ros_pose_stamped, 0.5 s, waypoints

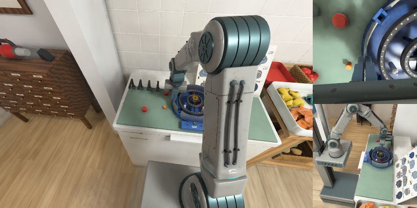R 516 126 73, 0 0 -100, 0 -100 0, 3. Base. Camera -2 160 661, 62 8 -78, 13 -99 0
pose: {position: {x: 0.5156, y: 0.1258, z: 0.0726}, orientation: {x: 1.000, y: -0.002, z: 0.000, w: 0.002}}
gripper: {position: 0.0028}
base: {forward: 0.0000, left: 0.0000, turn_left: 0.000}

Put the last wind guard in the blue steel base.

pose: {position: {x: 0.5157, y: 0.1259, z: 0.0724}, orientation: {x: 1.000, y: -0.002, z: 0.000, w: 0.001}}
gripper: {position: 0.0128}
